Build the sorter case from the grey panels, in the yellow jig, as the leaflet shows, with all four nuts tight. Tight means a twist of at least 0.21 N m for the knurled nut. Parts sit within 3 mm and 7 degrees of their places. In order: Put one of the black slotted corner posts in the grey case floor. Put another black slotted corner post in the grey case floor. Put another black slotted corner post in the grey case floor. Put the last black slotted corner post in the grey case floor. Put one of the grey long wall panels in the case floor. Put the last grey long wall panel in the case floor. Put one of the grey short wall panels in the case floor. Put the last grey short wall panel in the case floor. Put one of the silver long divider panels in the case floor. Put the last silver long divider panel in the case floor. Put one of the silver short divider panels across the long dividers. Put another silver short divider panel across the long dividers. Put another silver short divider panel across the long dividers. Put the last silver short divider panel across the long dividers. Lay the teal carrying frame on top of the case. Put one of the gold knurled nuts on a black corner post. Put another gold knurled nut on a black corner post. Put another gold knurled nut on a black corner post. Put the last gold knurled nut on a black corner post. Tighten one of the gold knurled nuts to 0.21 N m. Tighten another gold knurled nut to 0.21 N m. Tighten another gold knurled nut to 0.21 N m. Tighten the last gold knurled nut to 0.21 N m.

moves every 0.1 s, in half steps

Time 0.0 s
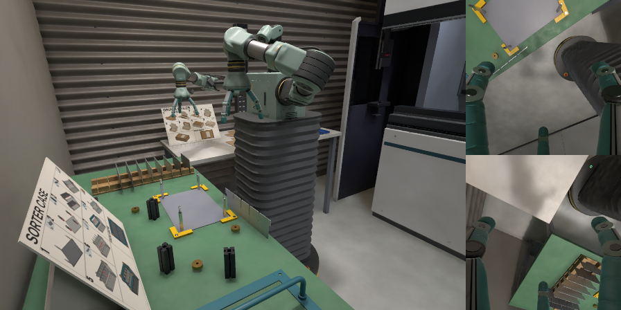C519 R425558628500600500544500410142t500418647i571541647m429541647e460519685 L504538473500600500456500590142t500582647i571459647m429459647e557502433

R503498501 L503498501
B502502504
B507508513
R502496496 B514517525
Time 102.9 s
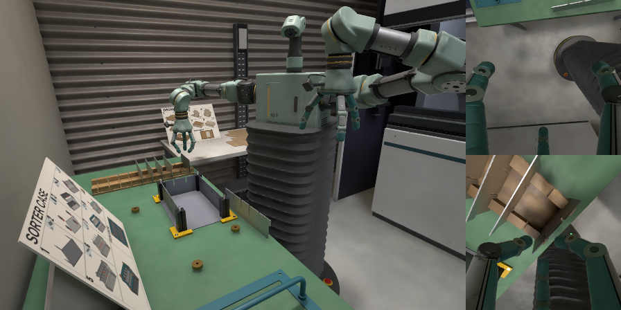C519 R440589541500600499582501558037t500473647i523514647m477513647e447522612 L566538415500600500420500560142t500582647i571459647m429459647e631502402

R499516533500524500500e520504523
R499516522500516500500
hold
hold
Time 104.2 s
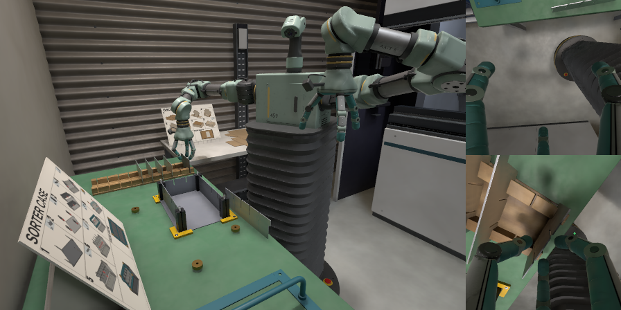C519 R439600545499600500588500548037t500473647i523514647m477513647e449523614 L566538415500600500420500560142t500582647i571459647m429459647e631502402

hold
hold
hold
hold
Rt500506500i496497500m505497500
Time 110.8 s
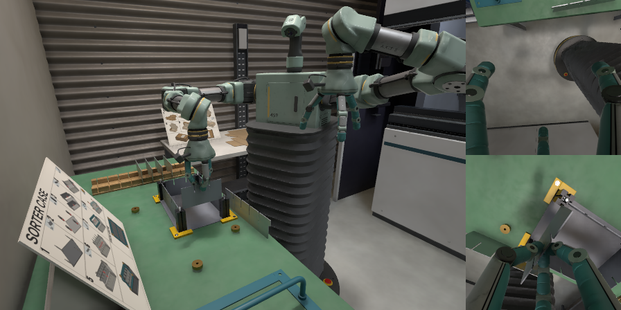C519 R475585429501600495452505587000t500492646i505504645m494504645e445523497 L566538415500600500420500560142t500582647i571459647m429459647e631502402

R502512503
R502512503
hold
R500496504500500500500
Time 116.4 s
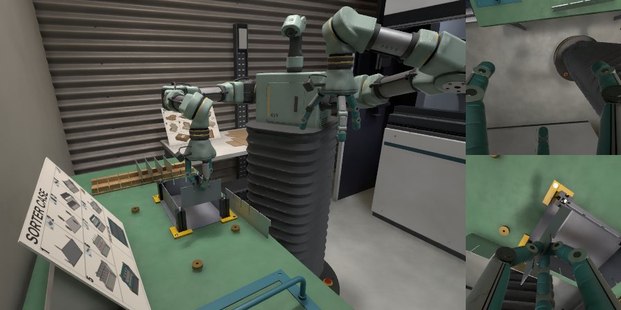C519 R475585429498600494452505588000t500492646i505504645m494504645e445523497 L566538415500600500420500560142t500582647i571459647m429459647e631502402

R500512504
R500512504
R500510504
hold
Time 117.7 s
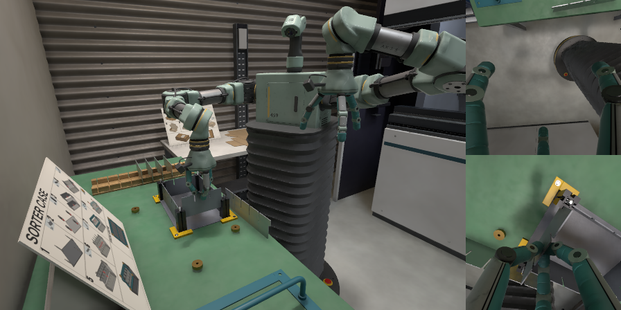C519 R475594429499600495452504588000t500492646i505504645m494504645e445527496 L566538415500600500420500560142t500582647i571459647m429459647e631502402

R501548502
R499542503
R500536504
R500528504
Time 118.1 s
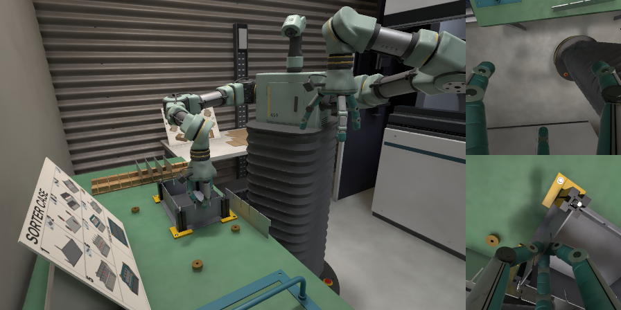C519 R475601429499600495452504588000t500492646i505504645m494504645e446532496 L566538415500600500420500560142t500582647i571459647m429459647e631502402

R500520504
hold
hold
hold
R499502503t500508496i491494494m509495495 L515514494500492500500
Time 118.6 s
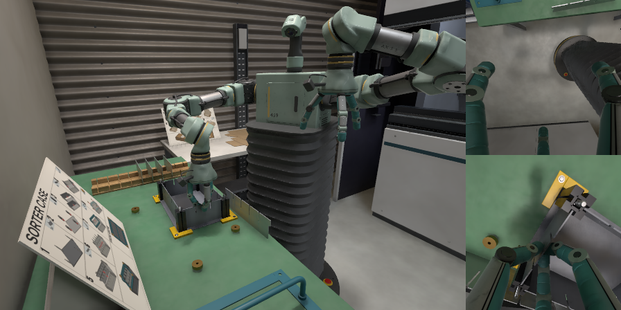C519 R475603429499600494452504588000t500492646i505504645m494504645e446534496 L566538415500600500420500560142t500582647i571459647m429459647e631502402

Rt500501500i499500500m501500500 L530530485500484500500
Rt500498500i501501500m499501500 L549550473500474500500
Rt500497500i502501500m498501500 L560560465500468500500
Rt500496499i503501499m497501499 L569570460500462500500
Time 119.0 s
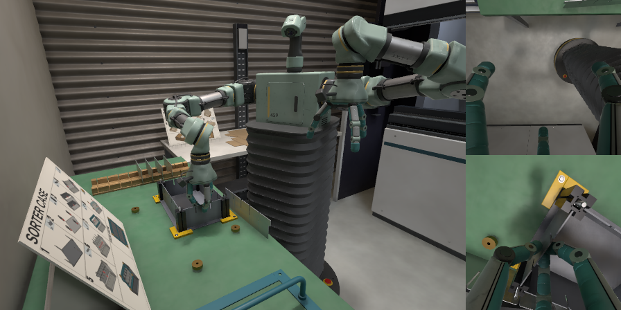C519 R475603429499600495452504588004t500489647i507506646m492506646e446534496 L573545411500600500414500550142t500582647i571459647m429459647e639507404

Rt500492500i508504500m493503500 L573576458500460500500
Rt500485500i517508500m485508501 L573578455499458498500
R500494504t500484500i518509501m483509501 L572576453497458499500
R499484505i513506501m488506501 L566570459497462499500
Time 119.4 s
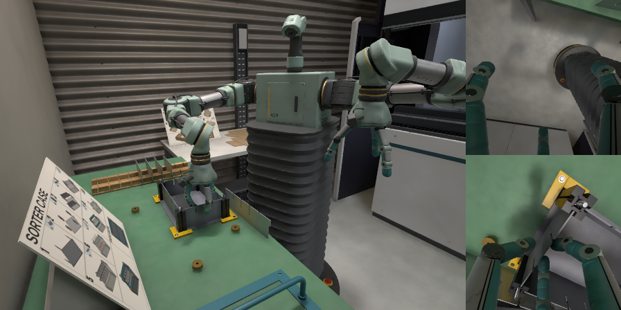C519 R475603429499600495452504588031t500475646i520512646m480512646e446534496 L584558403500600500404500529142t500582647i571459647m429459647e652515410

R500468504 L557560467497468499500
R503450505500508500500 L544546476499476498500
R509438504500516500500 L531532486500482500500
R518442503502530499500 L519518493
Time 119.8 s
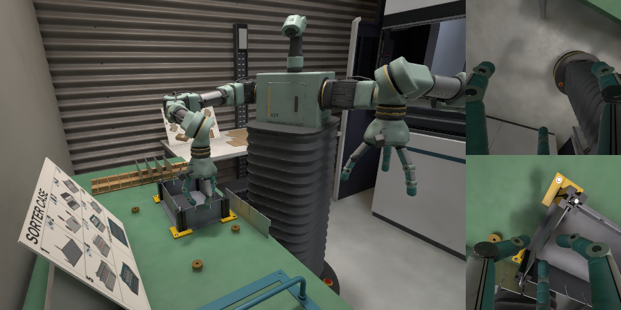C519 R475597429499600495455504589043t500470646i526515647m475515646e446530496 L593567398500600500401500514142t500582647i571459647m429459647e660520414

R528452504502540499500
R535468505502546499500
R538478506503550501500
R541486506503552501500
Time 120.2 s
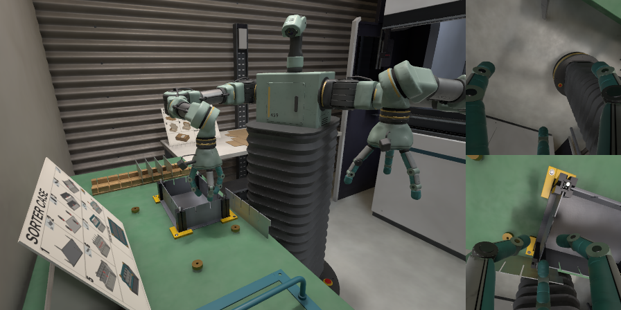C519 R480591429498600496477504597044t500470646i526515647m475515646e447528494 L594568397500600500401500512142t500582647i571459647m429459647e661520415

R543490507502552499500
R543492507502552499500e520518479
R542494508502552499500
R542496508502552499500
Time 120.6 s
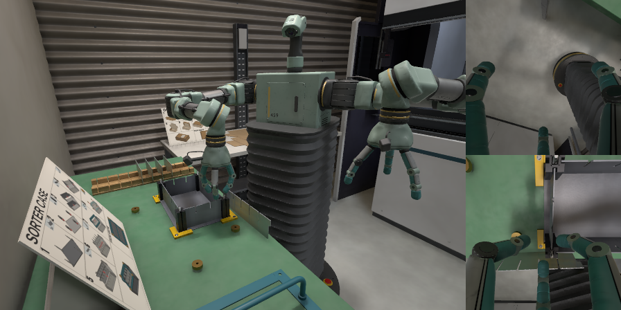C519 R487590430498600498507502600044t500470646i526515647m475515646e450529491 L594568397500600500401500512142t500582647i571459647m429459647e661520415

R542498508501550497500
R542498508501550497500
R542498508501550497500
R541498506502552499500
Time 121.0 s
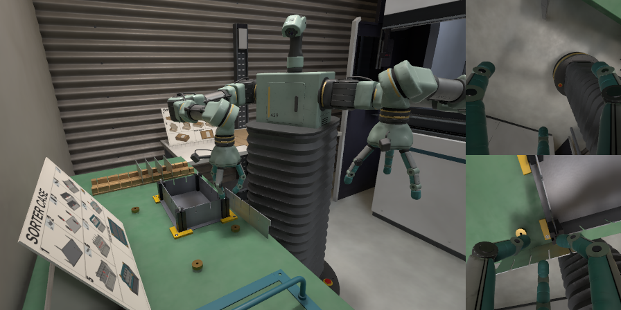C519 R494590431498600499535501594044t500470646i526515647m475515646e453532489 L594568397500600500401500512142t500582647i571459647m429459647e661520415

R541500506500552500500
R541500506499552498500
R542500508499552498500
R542504508501552497500
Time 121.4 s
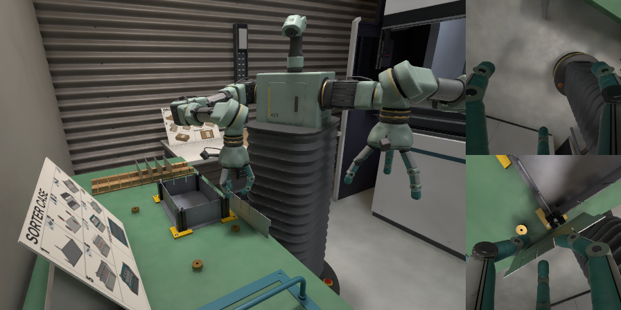C519 R500590431499600500561501579044t500470646i526515647m475515646e456535486 L594568397500600500401500512142t500582647i571459647m429459647e661520415

R542506508501550497500
R537510508501546497500
R532512507499538498500
R522512506500530500500
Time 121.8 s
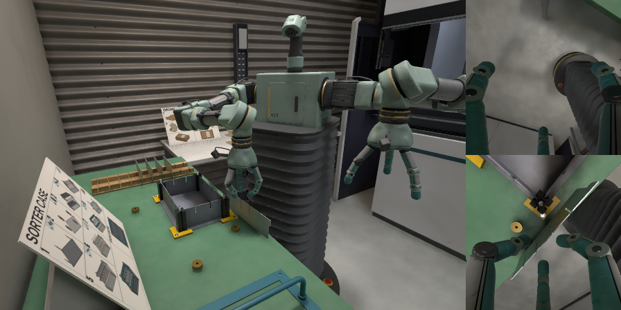C519 R506592432500600500579500561044t500470646i526515647m475515646e459540484 L594568397500600500401500512142t500582647i571459647m429459647e661520415

R515514505500522500500
hold
R505504504
Re506512499
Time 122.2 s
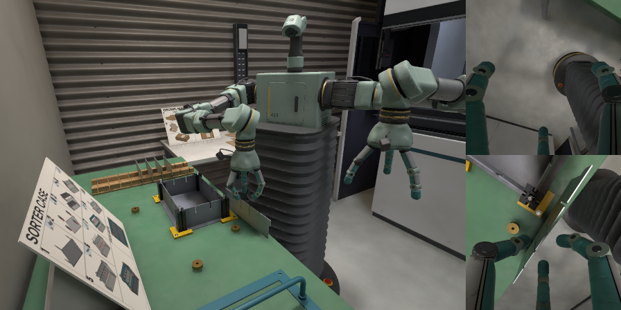C519 R508594432500600500585500553044t500470646i526515647m475515646e460542484 L594568397500600500401500512142t500582647i571459647m429459647e661520415

hold
hold
hold
hold
hold
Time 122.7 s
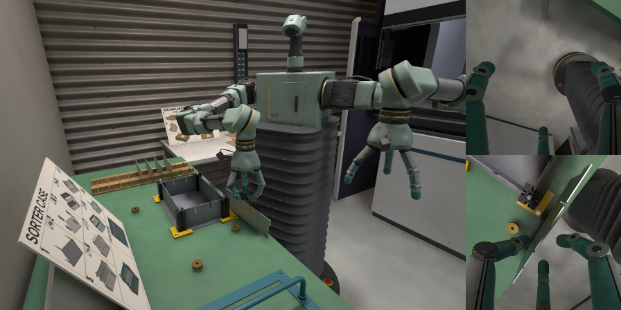C519 R508594432500600500585500553044t500470646i526515647m475515646e461543484 L594568397500600500401500512142t500582647i571459647m429459647e661520415

hold
L499494505
hold
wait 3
R500510500500502500500
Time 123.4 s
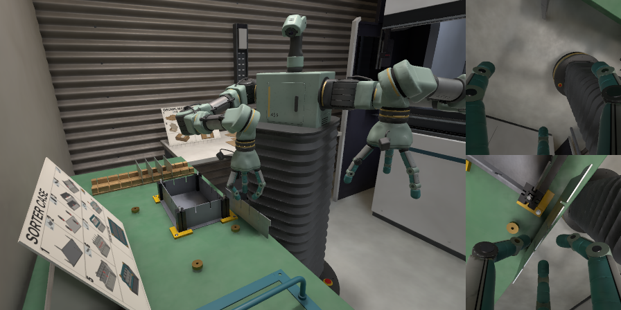C519 R508594432500600500585500553044t500470646i526515647m475515646e461543484 L594568398500600500401500512142t500582647i571459647m429459647e661520415

R500524500e504512500
R500538500e503512501
R499542503498502501500e500516504
R499538505e502516503
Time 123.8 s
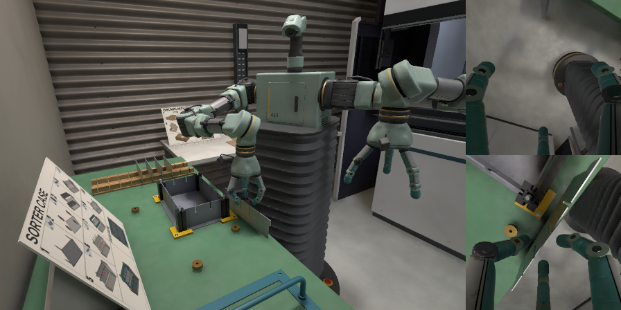C519 R508599432500600500585500552044t500470646i526515647m475515646e461545484 L594568398500600500401500512142t500582647i571459647m429459647e661520415

R499532505
R500520504
hold
hold
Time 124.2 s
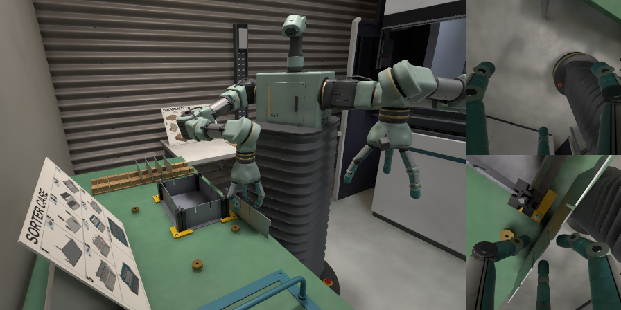C519 R508604432500600500586501552044t500470646i526515647m475515646e461547485 L594568398500600500401500512142t500582647i571459647m429459647e661520415

hold
hold
R499496503t500504500i496498500m504498500
hold
Rt500504500i496498500m504498500
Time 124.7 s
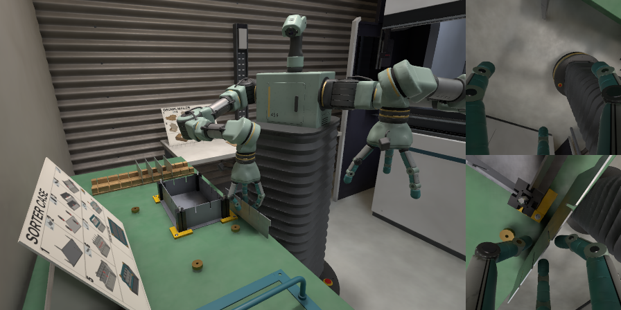C519 R508604432500600500586501552037t500474646i523513647m478513646e461547485 L594568398500600500401500512142t500582647i571459647m429459647e661520415

R499496503t500504500i496497500m504498500
Rt500504500i496497500m504498500
Rt500504500i496497500m504498500
Rt500504500i495498500m504498500
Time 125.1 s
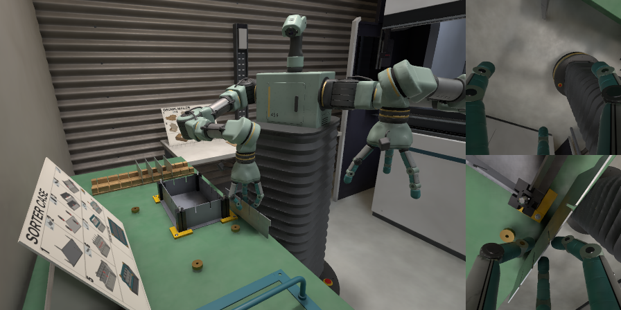C519 R508603432500600500586501552027t500478646i519510647m482511646e461547485 L594568398500600500401500512142t500582647i571459647m429459647e661520415

Rt500504500i495498500m504498500
Rt500504500i495498500m504497500
Rt500504500i495497500m504497500
Rt500504500i495497500m504497500
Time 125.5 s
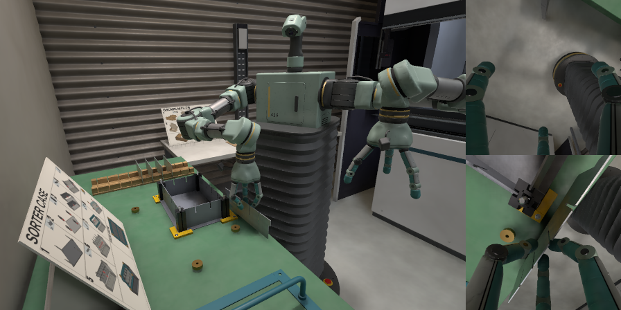C519 R508603432500600500586501552016t500483646i513508647m486508647e461547485 L594568398500600500401500512142t500582647i571459647m429459647e661520415

Rt500504500i495497500m504498500
Rt500504501i495497500m504498500
Rt500504501i495497500m504498500
Rt500505500i495497500m504497500
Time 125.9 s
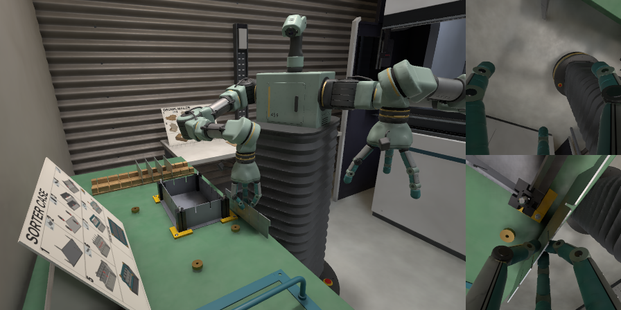C519 R508603432500600500586501552006t500488647i508505647m490506647e461547485 L594568398500600500401500512142t500582647i571459647m429459647e661520415

Rt500506500i495497500m504497500
Rt500501499i499499499m505497500
Rt500502499i497497498m502499499
Rt500508495i489493492m510494493
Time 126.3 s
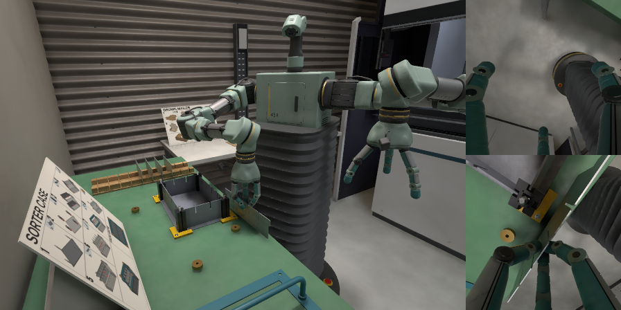C519 R508603432500600500586501552002t500489647i506504647m493504647e461547485 L594568398500600500401500512142t500582647i571459647m429459647e661520415

Rt500515492i482489488m516491488
Rt500518490i478487484m520489485
R501496502i479488485m519489486
hold
Rt500516491
R499494503
R499482503
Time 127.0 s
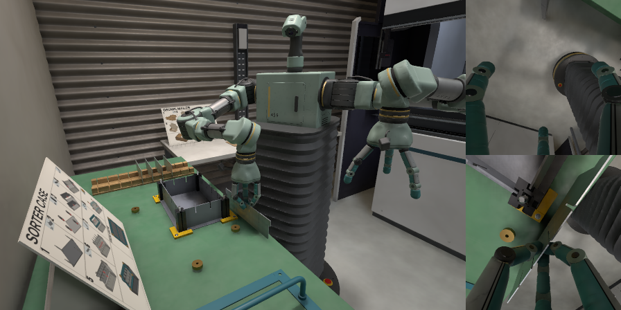C519 R508603432500600500586501552000t500491646i505503646m494503646e461547485 L594568398500600500401500512142t500582647i571459647m429459647e661520415

R499464503
R500430504
R498402508
R484382516
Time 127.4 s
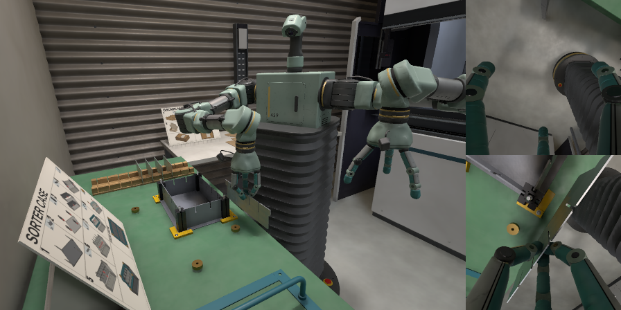C519 R508593432500600499586501552000t500491646i505503646m494503646e460541484 L594568397500600500401500512142t500582647i571459647m429459647e661520415

R462380527500502500500
R431400548
R401428565
R382458576502504499500
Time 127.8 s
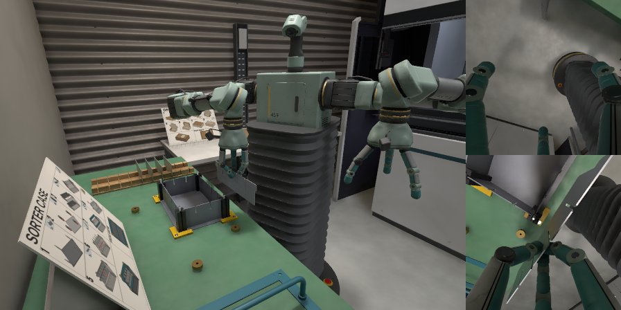C519 R497578440499600499586501551000t500491646i504503646m494503646e452530490 L594568397500600500401500512142t500582647i571459647m429459647e661520415

R376478577e420494600
R376490577500504500500e425498606
R379498575500504500500
R392508568
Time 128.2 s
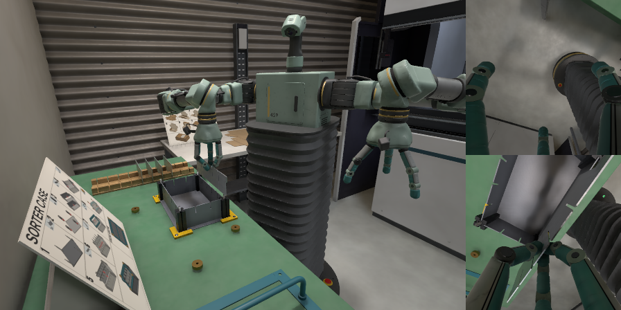C519 R477577451500600499587500549000t500491646i504503646m494503646e438529507 L594568398500600500401500512142t500582647i571459647m429459647e661520415

R409520558
R436528542
R464530526
R485522514
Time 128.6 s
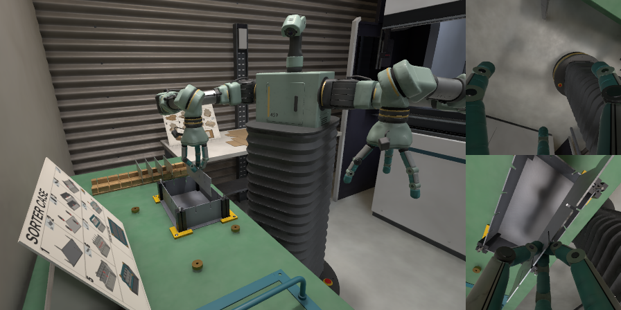C519 R466581458500600500588500548000t500491646i504503646m494503646e433530519 L594568398500600500401500512142t500582647i571459647m429459647e661520415

hold
hold
hold
hold
R498500504
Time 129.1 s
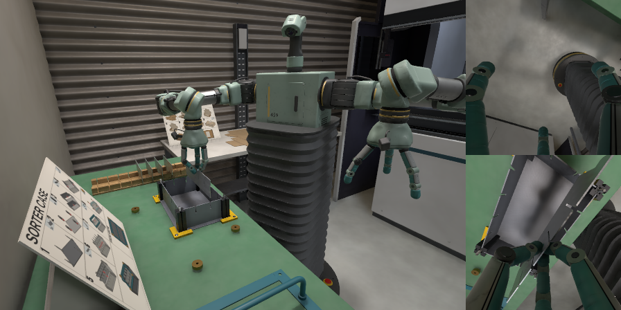C519 R466583458500600500588500548000t500491646i504503646m494503646e433531520 L594568398500600500401500512142t500582647i571459647m429459647e661520415

R496502505498502501500
R496506505497502502500
R497508506
R499510505
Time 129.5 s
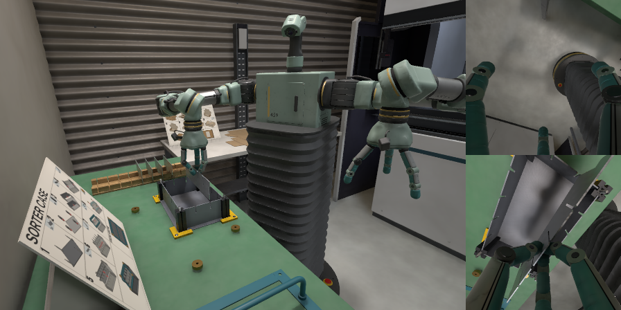C519 R466584458499600499588501548000t500491646i504503646m494503646e432532521 L594568398500600500401500512142t500582647i571459647m429459647e661520415

R498510504
R499512503
R499512503
R499512503
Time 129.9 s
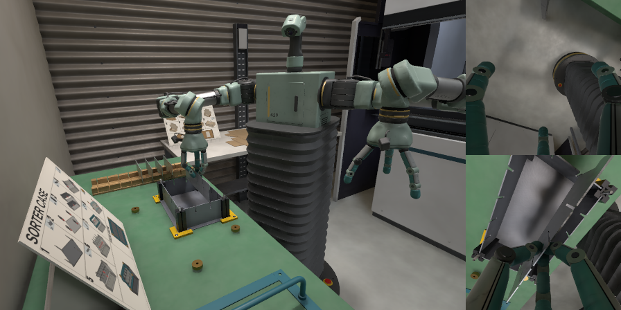C519 R465587458499600498588502548000t500491646i504503646m494503646e432534521 L594568398500600500401500512142t500582647i571459647m429459647e661520415

R499508503
R499504503
hold
hold
hold
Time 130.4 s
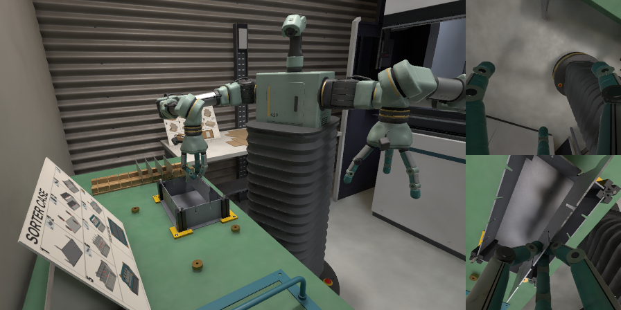C519 R465588458499600498588502548000t500491646i504503646m494503646e432535521 L594568398500600500401500512142t500582647i571459647m429459647e661520415

R500506504498498501500
R500516504
R501530506
R500536504
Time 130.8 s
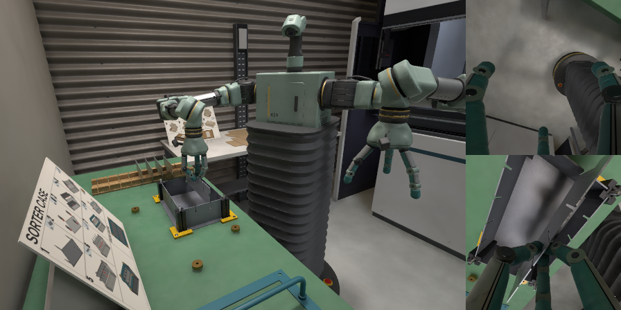C519 R465590458499600498588502548000t500491646i504503646m494503646e432536522 L594568398500600500401500512142t500582647i571459647m429459647e661520415

R500536504
R498530504
R500522504
R500518504
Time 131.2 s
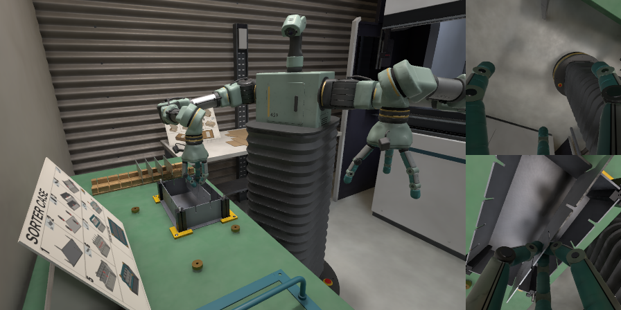C519 R465596459499600498587502548000t500491646i504503646m494503646e433540522 L594568398500600500401500512142t500582647i571459647m429459647e661520415

R499516503
R499520503
R499522503
R499522503
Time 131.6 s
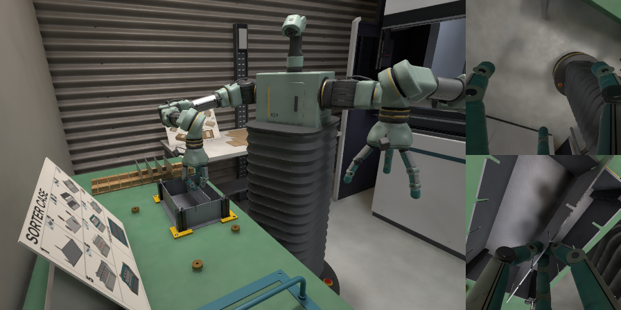C519 R465600459499600498587502548000t500491646i504503646m494503646e433542523 L594568398500600500401500512142t500582647i571459647m429459647e661520415

R499516503
R500512504
R502506503
hold
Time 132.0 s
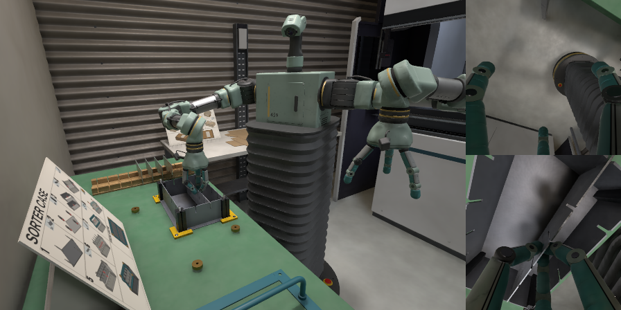C519 R465603459499600498587502548000t500491646i504503646m494503646e434544523 L594568398500600500401500512142t500582647i571459647m429459647e661520415

hold
R499500503t500508496i489494493m510494494
Rt500501500i499500500m501500500
Rt500498500i501501500m499501500
Rt500497500i502501500m498501500
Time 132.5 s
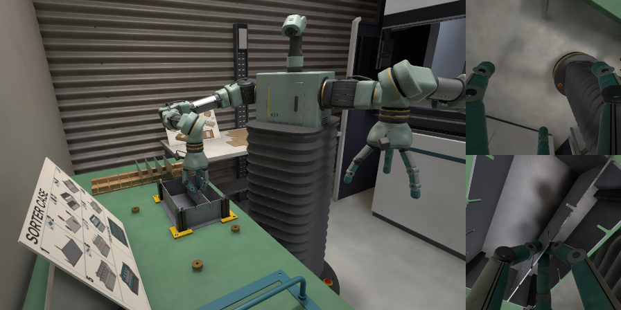C519 R465603459499600498587502548003t500489647i506505647m492505647e434544523 L594568398500600500401500512142t500582647i571459647m429459647e661520415

Rt500497499i503501499m497501499
Rt500493499i509504499m493503499
Rt500490500i513507500m490506500
Rt500492500i511506500
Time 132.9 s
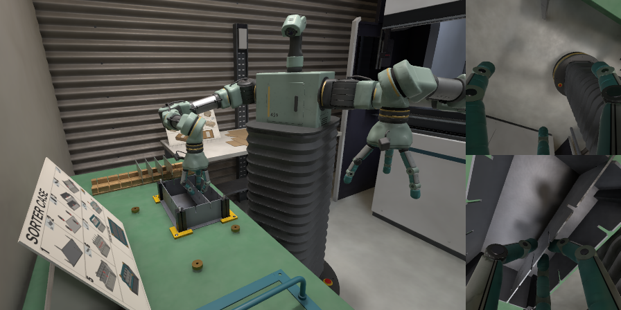C519 R465603459499600498587502548021t500480646i515509646m485508646e434544523 L594568398500600500401500512142t500582647i571459647m429459647e661520415

Ri506503501
Rt500499500
R501492502i501500500
R501478502
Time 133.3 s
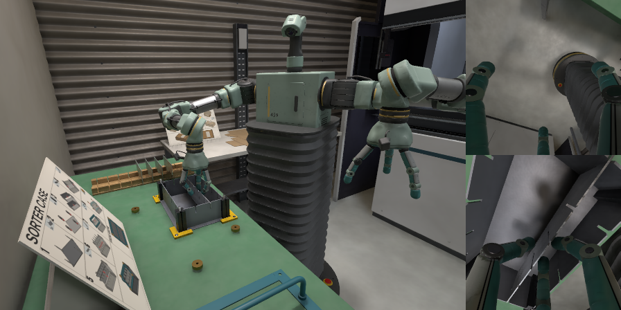C519 R465603459499600498588502548028t500478646i519511647m481511646e434544523 L594568398500600500401500512142t500582647i571459647m429459647e661520415

R500458504500498500500
R499436510500496500500
R490426531500488500500
R476430565500474500500
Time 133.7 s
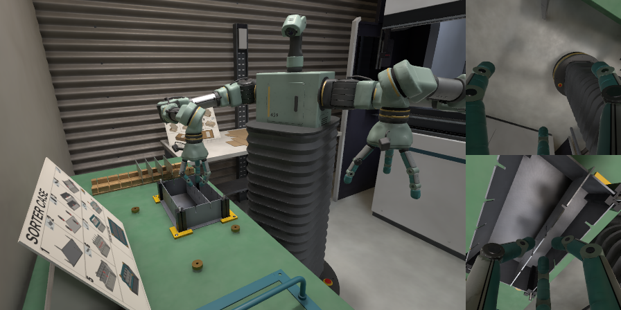C519 R465593461498600498586503552028t500478646i519511646m481511646e432539523 L594568397500600500401500512142t500582647i571459647m429459647e661520415

R461444597500462500500
R452460616502454499500
R448472625502450499500
R446478626502450499500
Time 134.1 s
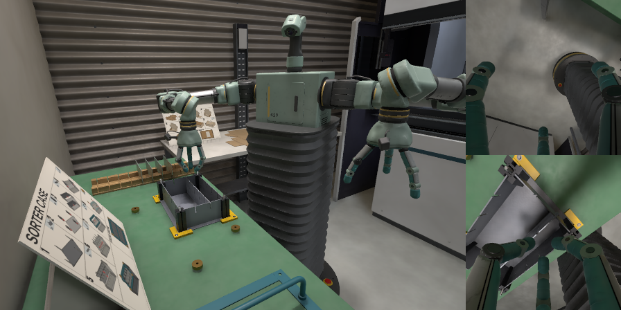C519 R457587479499600498570502572028t500478646i519511646m481511646e427532541 L594568398500600500401500512142t500582647i571459647m429459647e661520415

R446484626502450499500
R446488626502450499500
R446490629500448500500
R447488631500448500500
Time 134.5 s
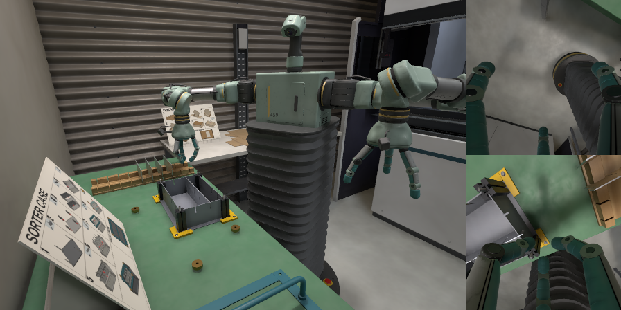C519 R448585499500600498547502588028t500478646i519511646m481511646e427527565 L594568398500600500401500512142t500582647i571459647m429459647e661520415

R447484631501450502500
R449484627503450501500
R448482625503450501500
R449484623502448499500
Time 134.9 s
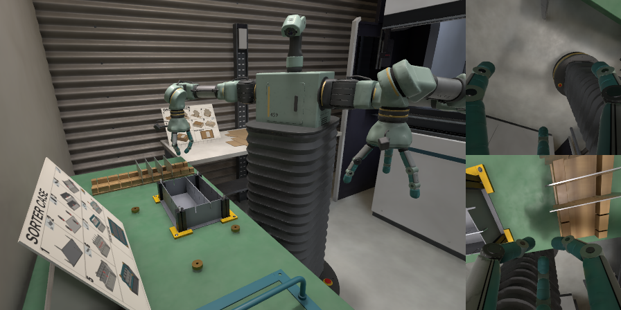C519 R440583519500600498520502598028t500478646i519511646m481511646e433524589 L593568398500600500401500512142t500582647i571459647m429459647e661520415

R447484624500448500500
R446484626500448500500
R445482627501450502500
R447484628501450502500
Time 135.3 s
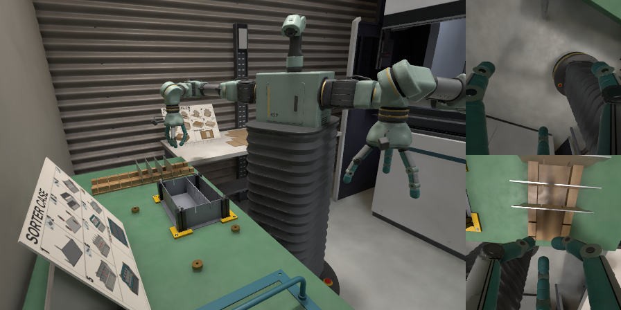C519 R431580540501600498492502600028t500478646i519511646m481511646e445523608 L593568398500600500401500512142t500582647i571459647m429459647e661520415

R449486627501450502500e570494580
R447488628501448502500e567494567
R446488626501448502500
R449488627501448502500
